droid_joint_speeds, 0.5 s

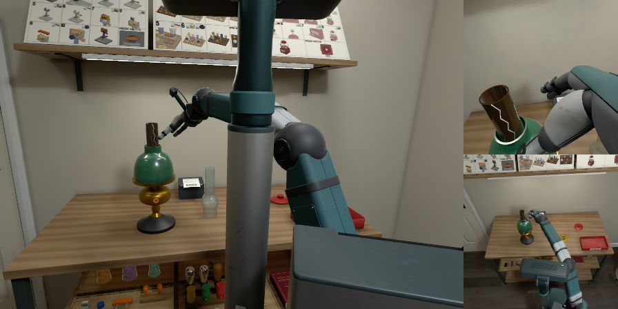R joints -49 20 64 37 63, 493 549 354, -4 76 -64, 100 6 0, 96, tips 15 -12 123, 21 106 124, 4 106 125. Torso joints 414. Camera -349 129 504, 95 21 -23, 22 -97 2

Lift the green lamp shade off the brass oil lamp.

[-0.06, 0.14, -0.05, -0.08, 0.00, 0.00, 0.000, 0.000, 0.000, 0.000, 0.000, 0.000, 0.000, 0.000, 0.000, 0.000]
